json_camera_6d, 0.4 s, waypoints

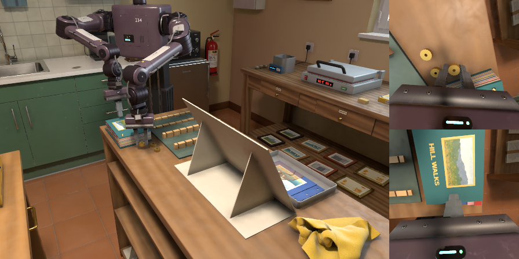R -352 -74 1373, 9 95 30, -86 23 -47, 0. L -220 53 1214, 0 90 43, -100 3 -5, 25. Base. Camera 603, 0 -90 -43
{"right": {"position": [-0.352, -0.074, 1.373], "rotation": [0.511, 0.211, -0.833, -0.855, 0.225, -0.467], "gripper": 0.000}, "left": {"position": [-0.220, 0.053, 1.214], "rotation": [0.054, 0.429, -0.902, -0.999, 0.027, -0.046], "gripper": 0.025}, "base": [0.000, 0.000, 0.000]}

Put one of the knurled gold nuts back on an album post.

{"right": {"position": [-0.351, -0.074, 1.373], "rotation": [0.511, 0.210, -0.834, -0.855, 0.225, -0.467], "gripper": 0.000}, "left": {"position": [-0.264, -0.015, 1.192], "rotation": [0.250, 0.419, -0.873, -0.968, 0.109, -0.225], "gripper": 0.020}, "base": [0.000, 0.000, 0.000]}
